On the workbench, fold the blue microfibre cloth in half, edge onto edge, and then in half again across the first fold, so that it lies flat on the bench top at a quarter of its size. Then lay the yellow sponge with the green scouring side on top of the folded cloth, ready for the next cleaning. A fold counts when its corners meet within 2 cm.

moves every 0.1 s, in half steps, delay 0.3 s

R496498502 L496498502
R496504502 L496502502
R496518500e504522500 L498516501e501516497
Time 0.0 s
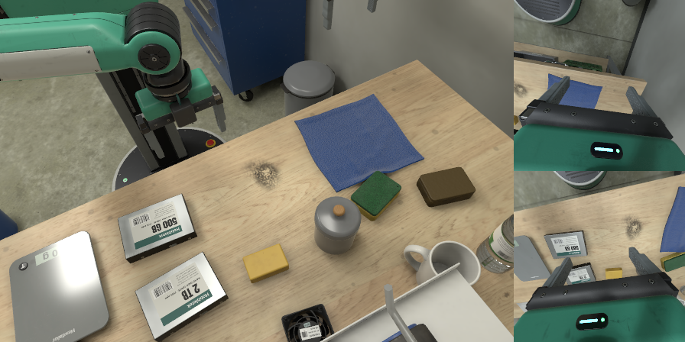C556 R457630355500600501589500546110e365567341 L539634445500600499588500547110e525604534

R497534499e504538500 L498534501e501532497
R498546501e504546500 L498546501e500538500
R498542501e504542500 L497542499e502536499
R496534502e503538501 L496534500e501534497
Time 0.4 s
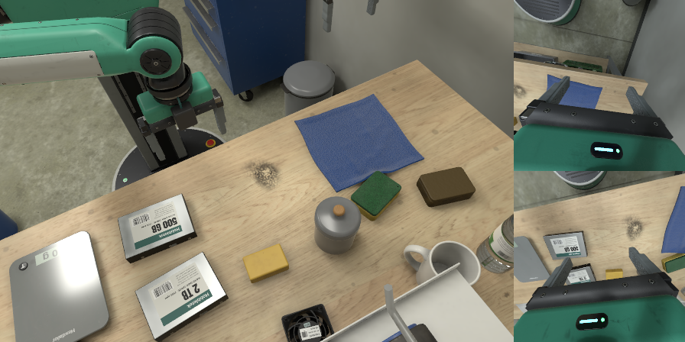C556 R457633355499600501589500546110e365568341 L539637445500600499588501547110e525606534

R496532502e503538501 L496530502e501532497
R496526502e504536503 L496526502e503532496
R497512499e502524504 L498512501e504522495
hold
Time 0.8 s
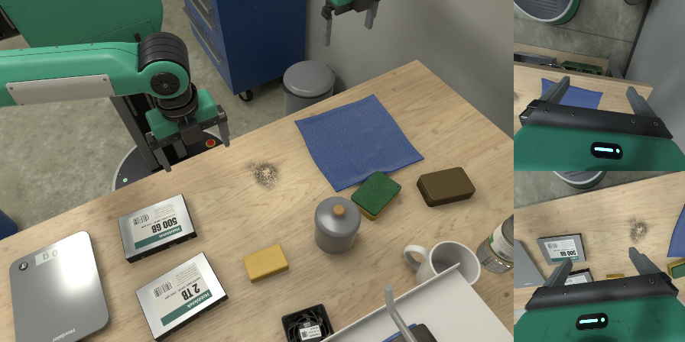C556 R457642355499600501589500546110e365577341 L539646445500600499588501547110e525614534

hold
hold
hold
L495506475500502500500
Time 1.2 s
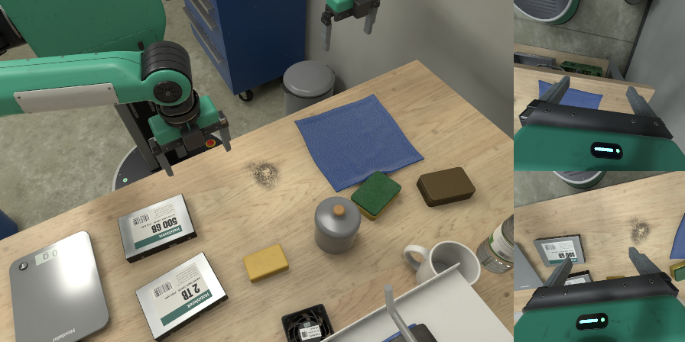C556 R458645355500600501589500546110e365582341 L539649445500600499588501547110e525619534

L496512447500504500500
L495518421500506500500
L495522404499506498496e529424420
L496524397501506497500e529416407
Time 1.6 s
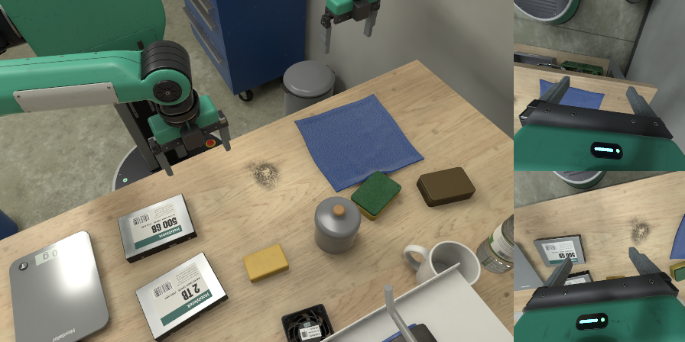C556 R457645355499600501589500546110e365582341 L538650441500600499589501546110e526618533

R496498502 L497520399499506498500e522422399
L494524398500508500500e515422394
L496522402499506498500e507430389
L496516422497506499500e500448413
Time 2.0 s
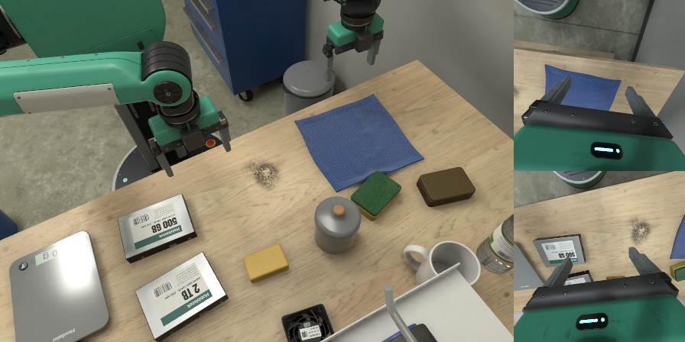C556 R457645355499600501589500546110e365582341 L538655421500600501591500542106e532603517

L496510447497504499497e497464436
L497502474e496476463
hold
hold
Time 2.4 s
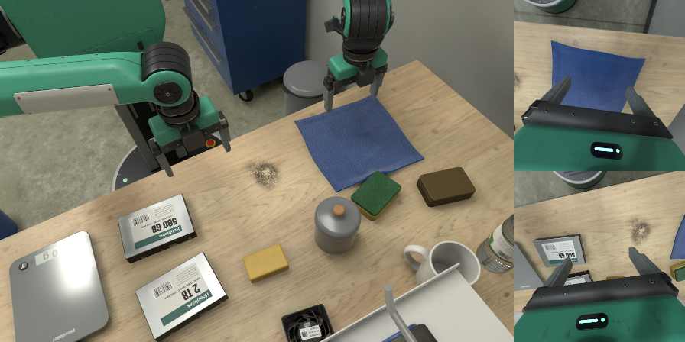C556 R457645355499600501589500546110e365582341 L538660402500600501593500537106e534589495

L498498501
hold
hold
hold
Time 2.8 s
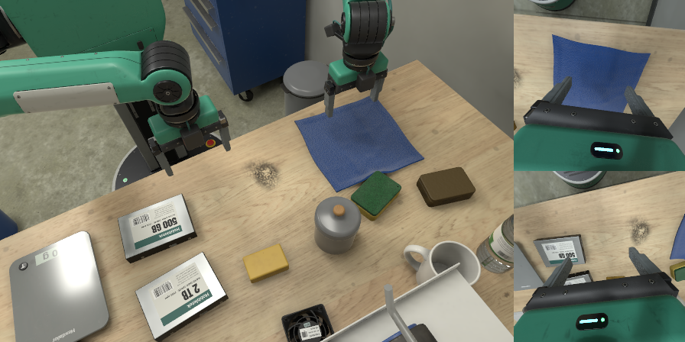C556 R457645355499600501589500546110e365582341 L538661400500600500593500537103e533586491

hold
L496498502
hold
L495496503
L495494503
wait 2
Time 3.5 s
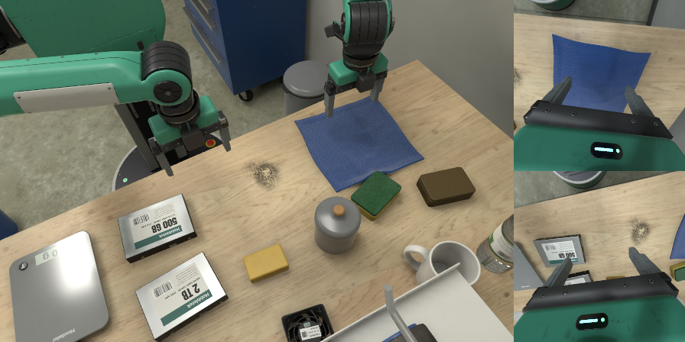C556 R457645355499600501589500546110e365582341 L537661400500600500593500537103e533586491

hold
L490510485
L482524467e497484449
L478532455e492474436
L477534453500500500500e492482431
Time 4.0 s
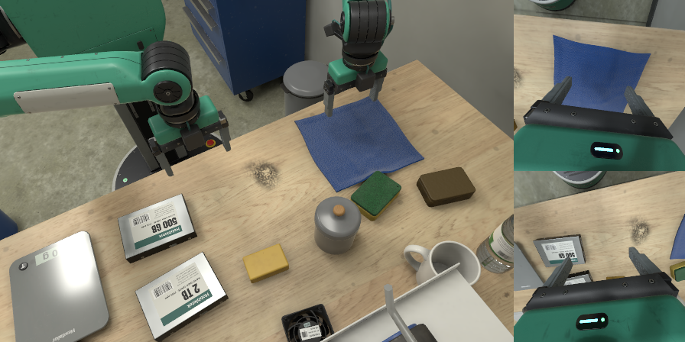C556 R457645355499600501589500546110e365582341 L537660400500600500593500537103e533586492

L481540465e492490440
L488540479e491490450
L493534492e495496466
L495528498
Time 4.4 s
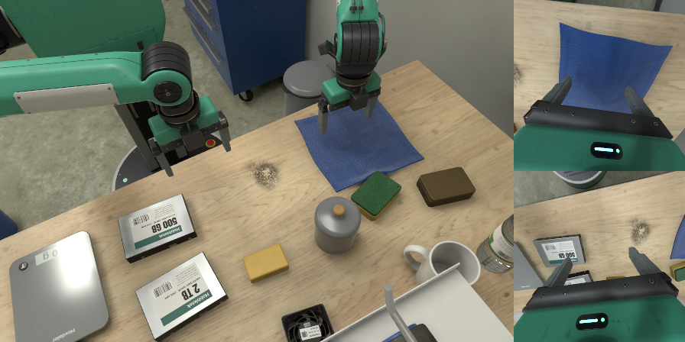C556 R457645355499600501589500546110e365582341 L533667391500600500593500537103e532582480

L496524502
L496520502
L498510501
hold
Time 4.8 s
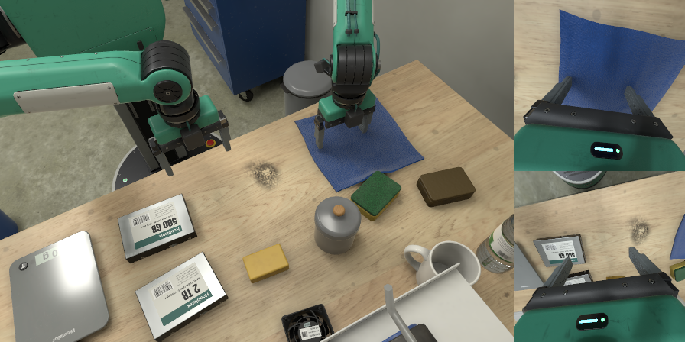C556 R458645355499600501589500546110e365581341 L532676388500600500593500538103e531581473

hold
hold
L485502497
L469502494
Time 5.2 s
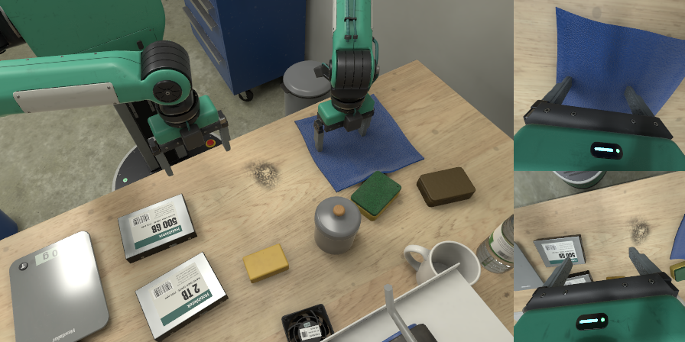C556 R457645355500600501589500546110e365582341 L532678388500600500593500537103e531582472

L462502493
L462502493500498500500
L462502493
L462502493
